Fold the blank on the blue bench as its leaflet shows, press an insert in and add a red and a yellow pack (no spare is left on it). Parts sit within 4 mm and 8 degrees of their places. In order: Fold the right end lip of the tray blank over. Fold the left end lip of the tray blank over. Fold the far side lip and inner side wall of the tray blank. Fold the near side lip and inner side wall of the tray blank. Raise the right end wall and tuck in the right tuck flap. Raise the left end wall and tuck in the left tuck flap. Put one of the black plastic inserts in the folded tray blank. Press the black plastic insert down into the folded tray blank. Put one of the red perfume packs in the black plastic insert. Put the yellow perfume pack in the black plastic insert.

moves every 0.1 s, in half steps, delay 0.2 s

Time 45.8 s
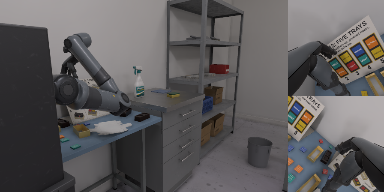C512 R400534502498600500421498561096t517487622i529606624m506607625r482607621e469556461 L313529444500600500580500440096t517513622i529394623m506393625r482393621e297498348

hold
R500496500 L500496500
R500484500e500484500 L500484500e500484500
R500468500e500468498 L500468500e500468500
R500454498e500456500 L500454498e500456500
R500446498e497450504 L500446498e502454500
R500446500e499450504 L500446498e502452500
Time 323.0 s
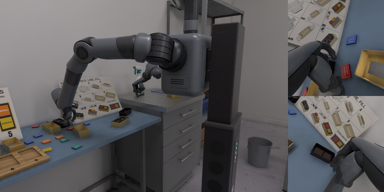C512 R486573584498600500411498546000t523544580i523547624m506544575r487540567e599514590 L387602522483598505493504400029t517485608i527422609m506456575r487460567e442497452

L502502498500510500500
hold
hold
L500518500e501524494
L500534500e501546492
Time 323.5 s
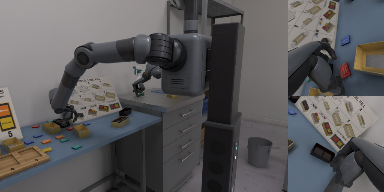C512 R486573584498600500411498546000t523544580i523547624m506544575r487540567e599514590 L387602521483598507478503402029t517485608i527422609m506456575r487460567e442502452

L500538500e505548493
L498532500e506542497
L500522500e505534495
L502514502
hold
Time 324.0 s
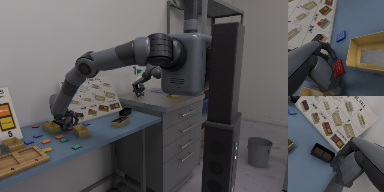C512 R486573584498600500411498546000t523544580i523547624m506544575r487540567e599513590 L387610521483598507478503402029t517485608i527422609m506456575r487460567e443512451

hold
Lt500501500
Lt500497500i500503500
L500504498t500495500i499505500
hold
Lt500496500i499505500
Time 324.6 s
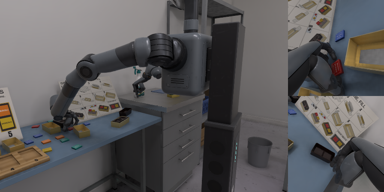C512 R487573584498600500411498546000t523544580i523547624m506544575r487540567e599513590 L387611522483598507478503402028t517484608i527424609m506456575r487460567e444515451

Li499505500
Lt500498500
Lt500501500i500501500
Lt501499499i500502499m500500497r500500497
hold
Lt501496499i500503499m500500497r500500497
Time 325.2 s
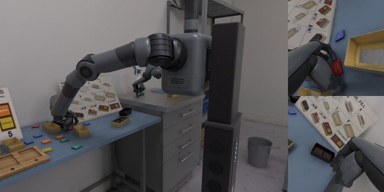C512 R487573584498600500411498546000t523544580i523547624m506544575r487540567e599513590 L387611522483598507478503402021t517480607i526429609m506456575r487460567e444515450

Lt500497500m500500497r500500497
Li500504500m500500497r500500497
Lm500500497r500500497
hold
Lm500500497r500499498
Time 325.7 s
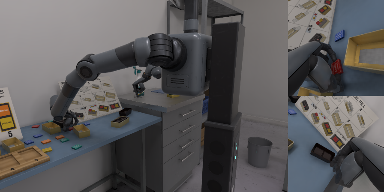C512 R487573584498600500411498546000t523544580i523547624m506544575r487540567e599513590 L387611522483598507478503402020t517479607i526430608m506456570r487460561e444515450

hold
L500502500
L500496500m500500498r500499499
L500488500
L500480500
L502474500e492482483
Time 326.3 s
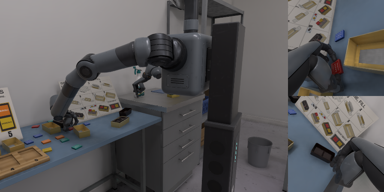C512 R487573584498600500411498546000t523544580i523547624m506544575r487540567e599513590 L387611521483598507478503402020t517479608i526430609m506456566r487458559e444514450

L522452503e487448466
L549434509500502500500e483418459
L575436514t501496499i500504499
L591456517498502500500i500504499
L598472520496502499500
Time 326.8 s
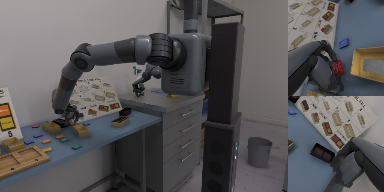C512 R486573584498600500411498546000t523544580i523547624m506544575r487540567e599513590 L390602522483598507478503402019t517479608i526431609m506456565r487458558e440502444

L600480520t500496499
L602486520498502500500
L602490520498502500500
L602496518498504500500
L606500519498504500500
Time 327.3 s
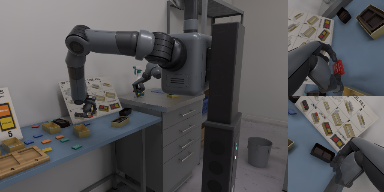C512 R487573584498600500411498546000t523544580i523547624m506544575r487540567e599513590 L418592527482598505477501403019t517478608i526430609m506456565r487458558e440488438

L604506518498502500500
L600510520498502500500
L597524517498502500500
L587534516
L553526509t501498499m500500501
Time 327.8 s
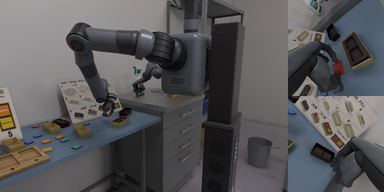C512 R487573584498600500411498546000t523544580i523547624m506544575r487540567e599513590 L446593532482598504475499403018t517478608i526430609m506456565r487458558e441487440

Li500503499m500500502r500500501
Lr500501502
Lm500500502
L500500500
hold
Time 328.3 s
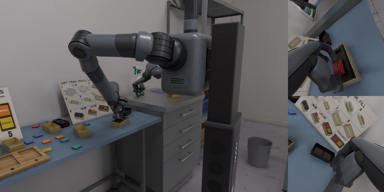C512 R487573584498600500411498546000t523544580i523547624m506544575r487540567e599513590 L458598534482598504474499403018t517478608i526430609m506456567r487458559e440493443

L502504502
L502512502
L502512502
L502506502
hold
L500500500
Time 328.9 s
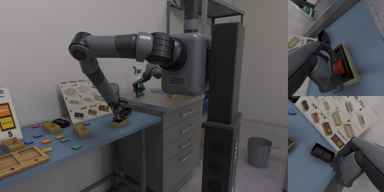C512 R487573584498600500411498546000t523544580i523547624m506544575r487540567e599513590 L458599534482598504474499403018t517478608i526430609m506456568r487459560e440495443

hold
hold
L498502498
L499504496
L498506498
L500506500
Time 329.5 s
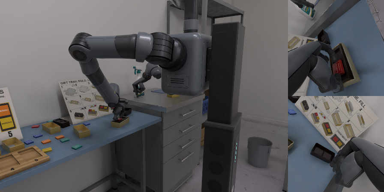C512 R487573584498600500411498546000t523544580i523547624m506544575r487540567e599513590 L458600534482598504474499403018t517478608i526430609m506456568r487459560e440495443

L500506500
L500504500t500499500m500500501
Li500501500m500500501
Lt500501500i500499500m500500499
Lt500502500i500498500m500500499
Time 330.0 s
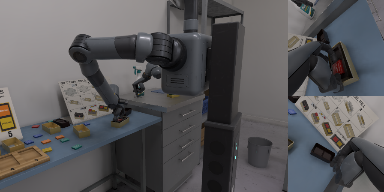C512 R487573584498600500411498546000t523544580i523547624m506544575r487540567e599513590 L458601534482598504474499403019t517478608i526430609m506456568r487459560e440497443

Lt500503500i500497500
Lt500504500i500495500m500500503r500501503
Lm500500504
Li500496500
Li500497500r500500501
